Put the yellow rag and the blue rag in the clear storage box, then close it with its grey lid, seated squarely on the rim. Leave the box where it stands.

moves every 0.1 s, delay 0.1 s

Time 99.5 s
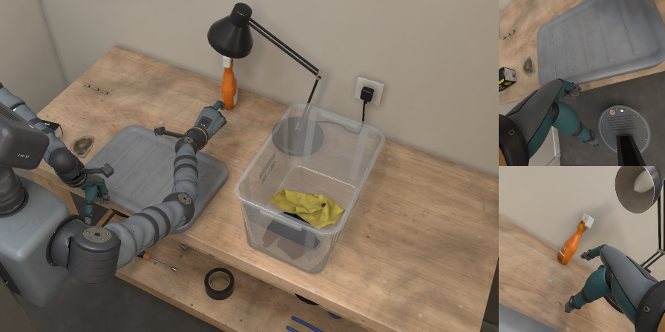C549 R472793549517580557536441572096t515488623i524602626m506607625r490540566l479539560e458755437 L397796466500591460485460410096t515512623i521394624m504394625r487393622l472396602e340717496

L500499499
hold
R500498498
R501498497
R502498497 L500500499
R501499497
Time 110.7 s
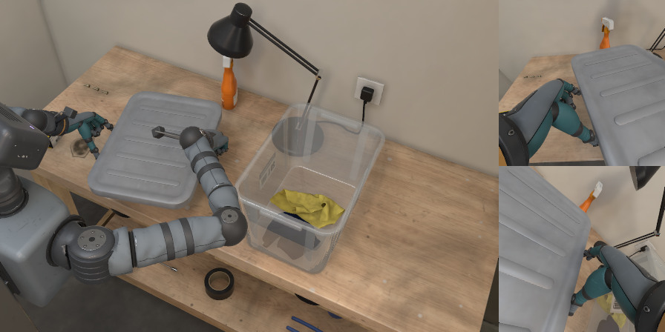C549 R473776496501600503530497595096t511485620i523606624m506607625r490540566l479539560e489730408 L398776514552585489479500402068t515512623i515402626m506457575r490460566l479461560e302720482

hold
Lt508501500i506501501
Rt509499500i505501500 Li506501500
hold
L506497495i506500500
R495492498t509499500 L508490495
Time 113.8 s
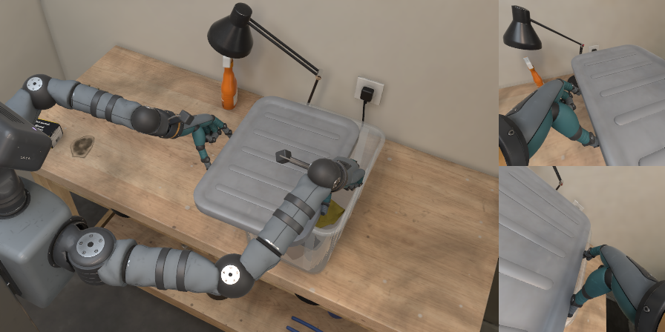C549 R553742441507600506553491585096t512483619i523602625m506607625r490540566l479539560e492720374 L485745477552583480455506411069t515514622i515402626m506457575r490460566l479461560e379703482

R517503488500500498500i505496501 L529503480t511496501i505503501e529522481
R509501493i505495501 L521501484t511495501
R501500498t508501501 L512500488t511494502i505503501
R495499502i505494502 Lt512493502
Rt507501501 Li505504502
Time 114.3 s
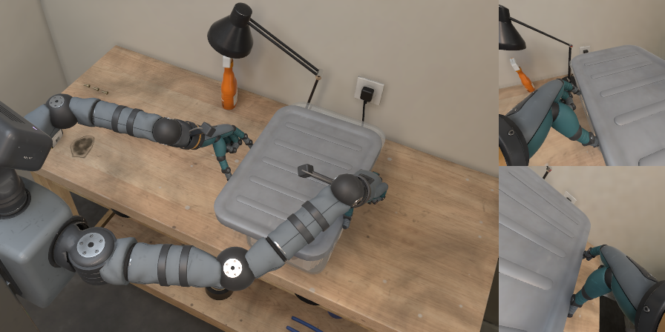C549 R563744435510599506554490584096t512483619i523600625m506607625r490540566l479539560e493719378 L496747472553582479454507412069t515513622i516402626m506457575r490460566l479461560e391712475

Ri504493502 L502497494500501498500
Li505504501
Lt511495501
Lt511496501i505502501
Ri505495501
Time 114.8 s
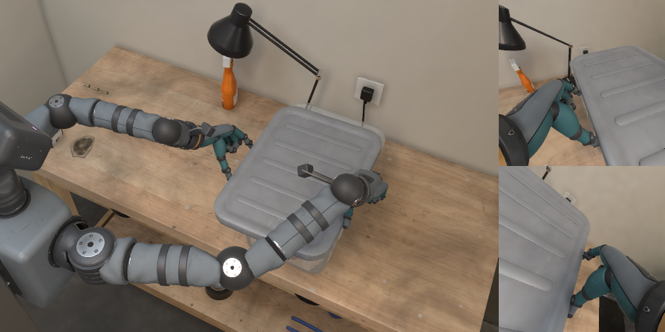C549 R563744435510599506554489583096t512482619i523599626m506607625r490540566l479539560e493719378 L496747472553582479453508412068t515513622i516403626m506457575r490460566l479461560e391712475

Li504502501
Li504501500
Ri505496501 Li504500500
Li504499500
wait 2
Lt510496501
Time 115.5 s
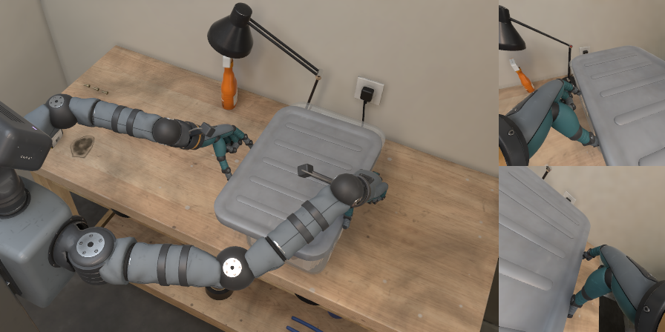C549 R563744435510599506554489583096t512483619i523600626m506607625r490540566l479539560e493719378 L496747472553582479453508412068t515513622i516402626m506457575r490460566l479461560e391712475

hold
Lt509496501i504499500
hold
Lt509497500
Lt509497500
R492499504i505496501 Lt509497500
Rt506501501 Lt508497501
R492499505 L501498494t507497501i504502501
R491500508499497501500 L500499495499499498500t505497501i504503501
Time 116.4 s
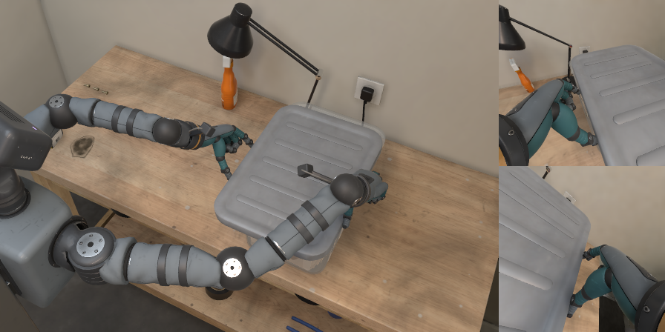C549 R563744435510599506554489583096t512483619i523600626m506607625r490540566l479539560e493719378 L496747471553582479453507412067t513511622i515400625m506457575r490460566l479461560e391712475

R491502510499496501500 L499501496499498498500t505497501
R492505508 L499504496t507498500
R492507505 L500506495i505504501
R493507503 L502505494t508499500
R495505502i506496501 L504503493i505505502
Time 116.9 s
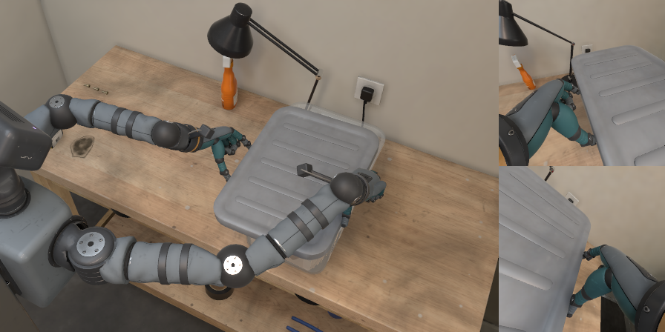C549 R563746437509599506553490585096t513483619i523600626m506607625r490540566l479539560e493720379 L495750472554582479456507411067t511510622i515400625m506457575r490460566l479461560e390713476

R496502501 L505500492i505506502
R496500502 L505498492500501499500
R496501502500498501500 L505498492i505506502
R495503503501498502500i505497500 L504498493501501500500
R494504502501498502500 Li506506502
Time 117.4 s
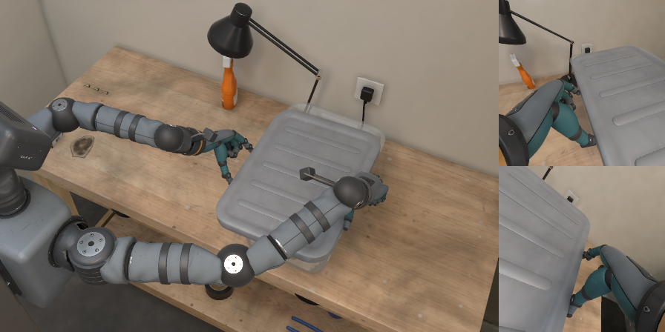C549 R564748436509599506553490584096t513483619i524600626m506607625r490540566l479539560e493720380 L497751471554582480456507410066t511510622i515401625m506457575r490460566l479461560e392714475

R494505502501498502500 L503497493501502500500
R493505502501498502500i504495502 L503497493501502501500
R493505503501498502500i503494502 L502498493i506505501
R492505503501498502500 L502500493500502500500i506504501
R491504504i504496501 L501502494
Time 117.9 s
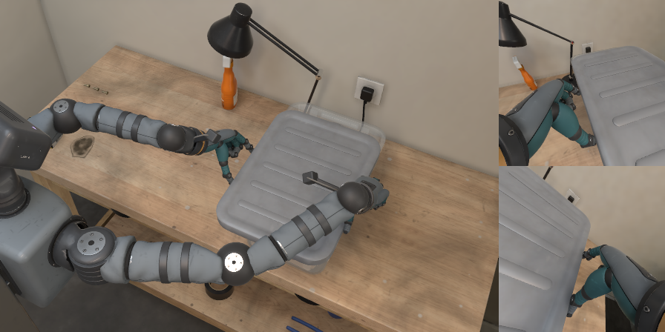C549 R564751436506600508553490584096t513483619i524600626m506607625r490540566l479539560e493721381 L497751471551584482456507410066t511510622i515402626m506457575r490460566l479461560e393713473

R492502503i504497500
Ri504498500 L502501493
hold
Li506504502
hold
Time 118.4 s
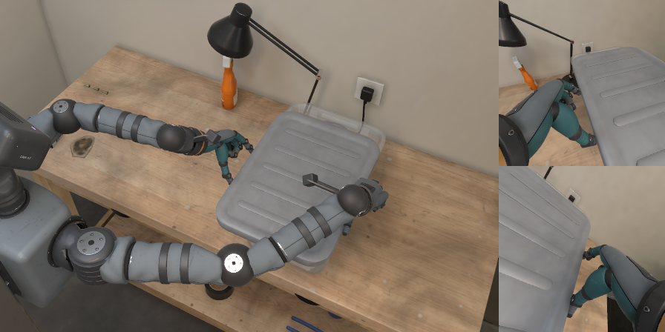C549 R564752436505600508553491584096t513483619i523600626m506607625r490540566l479539560e493721381 L497752472550585482456507410065t512510622i515403626m506457575r490460566l479461560e393713473

Ri505497501
Ri505496501
Li506502501
Ri505495501 Li506501500
Ri505494502 Li506500500
Li506499500
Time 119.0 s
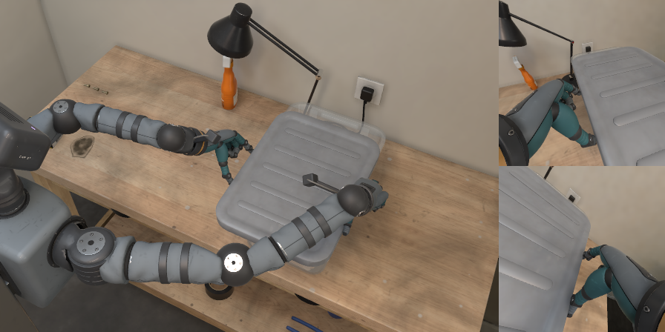C549 R564752436505600508553490584096t513483619i523599626m506607625r490540566l479539560e493721381 L497752472550585482456507410065t512510622i516403626m506457575r490460566l479461560e393713473

Ri505495501 Li506499500
Ri505495501 Li506499500
Ri505496500
Ri505498500
hold
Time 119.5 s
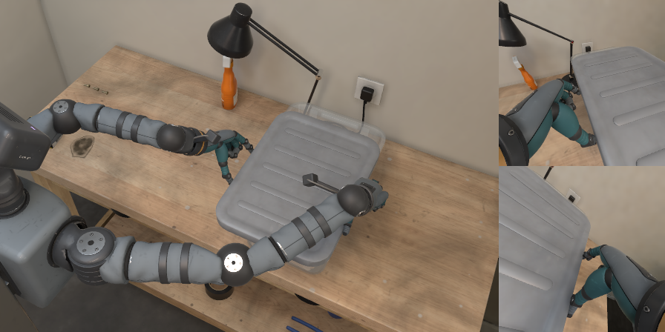C549 R564752436505600508553490584096t513483619i523599626m506607625r490540566l479539560e493721381 L497752471550585482456507410065t512509622i516402625m506457575r490460566l479461560e393713473

Li506500501
Ri505497501 Li506501501
Ri505496501
Ri505495501
hold
Ri505495501 L502500494
R495500502499498499500i505495501 L498500496
R497499500498498497500i505494502 L493499498
R499497498498499495500 L488493498
R499494494498499495500 L485485499
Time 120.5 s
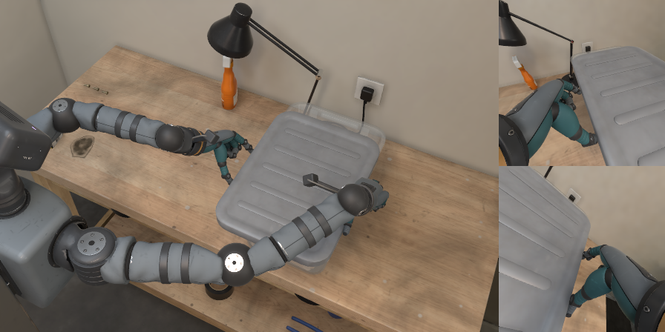C549 R565752436508599507552490585096t516483620i526597627m506607625r490540566l479539560e493721380 L495752471550584481455507411065t517509622i519401626m506457575r490460566l479461560e391713476

R493485487498499497500t501501501 L481478500t499502501i499499500
R484478483499500498500t498503503i498505499 L478474499t497503500i495494498
R471483479500500500500t497504503i497511497 L474474498i494493498
R461491476501500502500i496511497 L470475499t498501500i496494498
R455495475502500504500i498507498 L468476500t499501500
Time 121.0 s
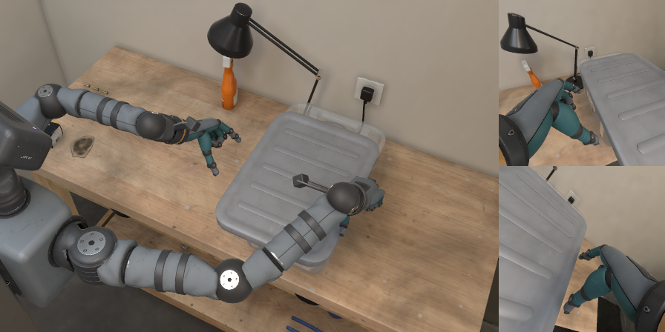C549 R557744428512599505551490586096t516487623i525600626m506607625r490540566l479539560e489721364 L484739471551584481455508411070t516511623i516396624m506457575r490460566l479461560e381706482

R453496476502500504500e481501457 L468477500
R453498477502500504500e479503461 L474482500
R453500477e476505464 L483488500
R454502477501499503500 L491494500
R454503477501499503500
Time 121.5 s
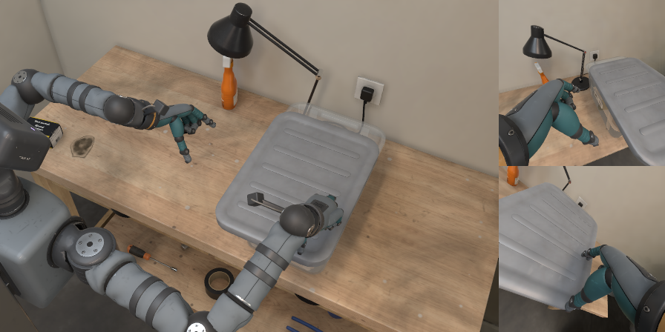C549 R534743416507599508552490585096t515488623i524605624m506607625r490540566l479539560e479722344 L472730471551584481455508411072t515512623i515394624m506457575r490460566l479461560e373701485

R453505478
R452506479
R452506479
R454506480
R462505483e469510486
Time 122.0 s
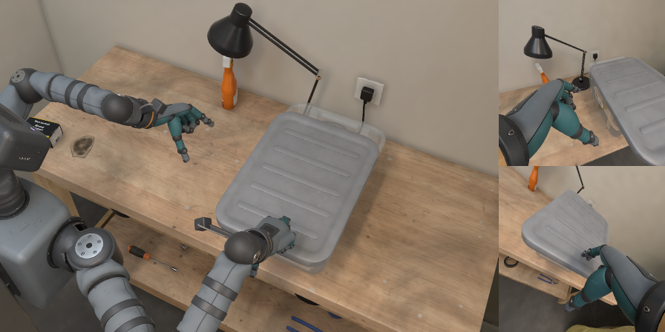C549 R509747404505599509551490585096t515488623i524605624m506607625r490540566l479539560e459725328 L471729471551584481455507411072t515512623i515394624m506457575r490460566l479461560e372701486

R473504487e477509491
R486502493e489506496
hold
hold
R498500499
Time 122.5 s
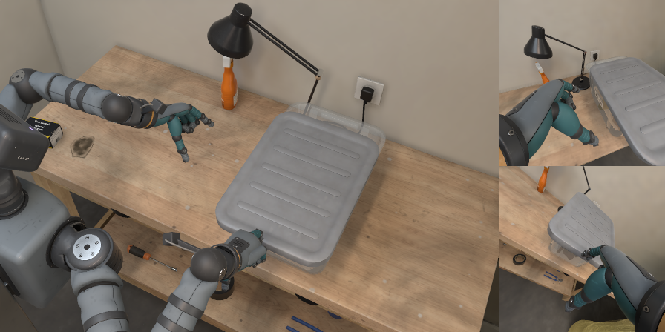C549 R497748398505599509551490585096t515488623i524605624m506607625r490540566l479539560e448729323 L471730471551584481455507411072t515512623i515394624m506457575r490460566l479461560e372701486

hold
R498499499
hold
L498499500
R498499500 L497499499
hold
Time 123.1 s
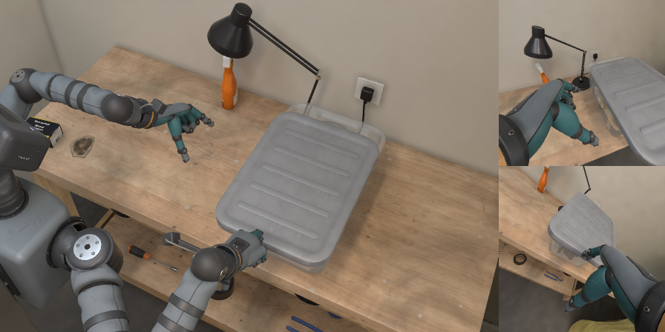C549 R497748398504600509551490585096t515488623i524605624m506607625r490540566l479539560e448729323 L471729471551584481455507411072t515512623i515394624m506457575r490460566l479461560e372701486

hold
R498499499
hold
R500503499
R502510498
R503515498
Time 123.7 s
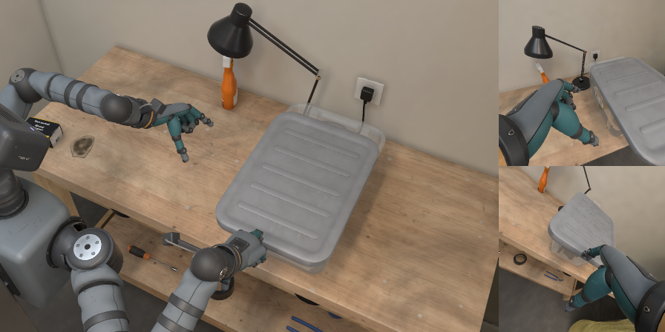C549 R497749398504600509551490585096t515488623i524605624m506607625r490540566l479539560e448729323 L471729471551584481455507411072t515512623i515394624m506457575r490460566l479461560e372701486

R504517500
R505514504
R506506509
R507501513
R507499514
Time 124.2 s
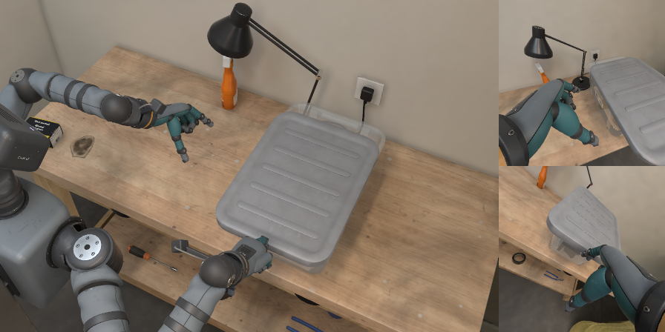C549 R500756400504600509551490585096t515488623i524605624m506606625r490540566l479539560e449730323 L471729471551584481455507411072t515512623i515394624m506457575r490460566l479461560e372701486

R506499515
R506499515
R506499514
R506499514e517500509
R506499514
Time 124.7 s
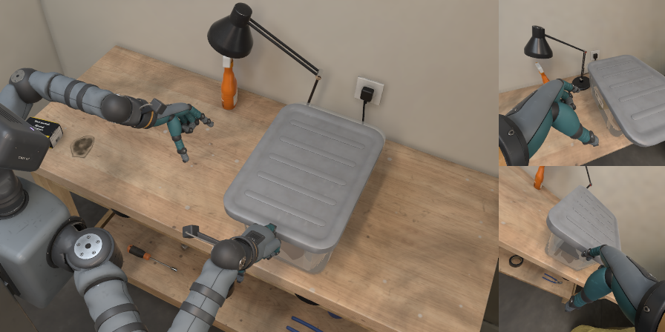C549 R505756408504600509551490585096t515488623i524605624m506606625r490540566l479539560e458727327 L471729471551584481455507411072t515512623i515394624m506457575r490460566l479461560e372701486

R506498515m501501500 L498499500
R505499514
R504499511
R503499508
R502499507
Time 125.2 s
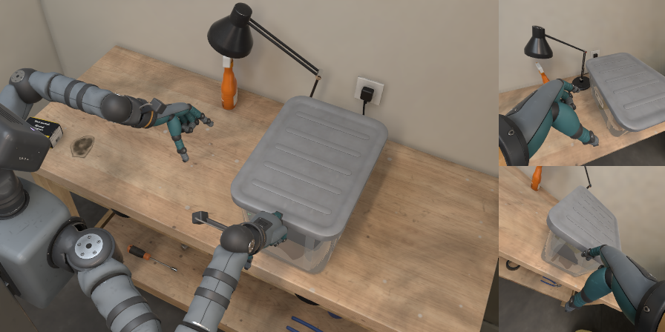C549 R509756416504600509551490585096t515488623i524605624m507606626r490540566l479539560e467725333 L471729471551584481455507411072t515512623i515394624m506457575r490460566l479461560e372701486

R501499505m500502499
hold
hold
R499500501m499506499
Rm499507499
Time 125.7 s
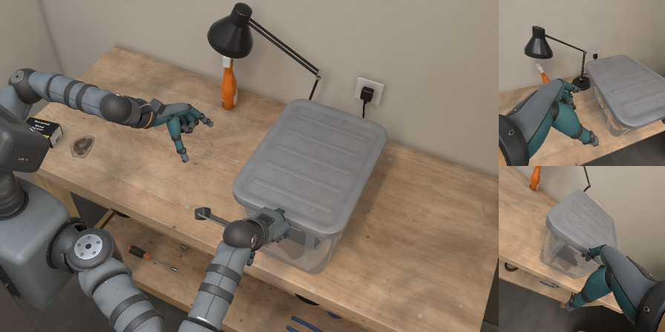C549 R509756418505600509551490585096t515488623i524605624m507603626r490540566l479539560e468725334 L471729471551584481455507411072t515512623i515394624m506457575r490460566l479461560e372701486

Rm499507498
Rm500507498
R496496494
R491490485m500507498
R489478480m500501500
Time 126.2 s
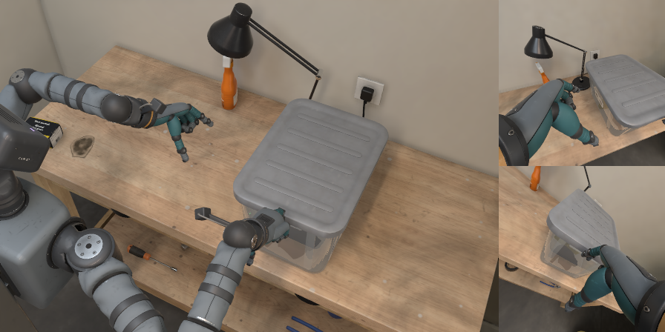C549 R509755416504600509551490585096t515488623i524605624m506610624r490540566l479539560e466725332 L471729471551584481455507411072t515512623i515394624m506457575r490460566l479461560e372701486

R490465482m500497501
R492463487m500496501e505500504
R494471493e508501505
R496483497
R498493499
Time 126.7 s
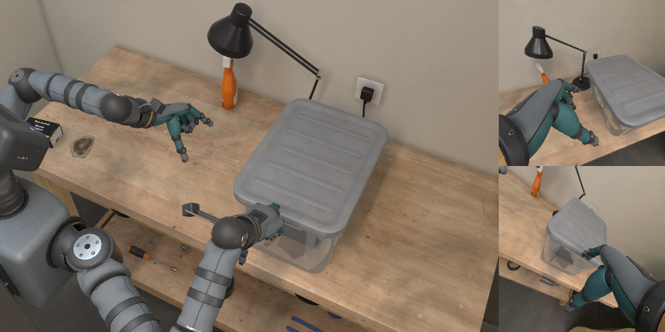C549 R505740409505599509551490585096t515488623i524605624m506607625r490540566l479539560e465726332 L471729471551584481455507411072t515512623i515394624m506457575r490460566l479461560e372701486

hold
hold
hold
hold
hold
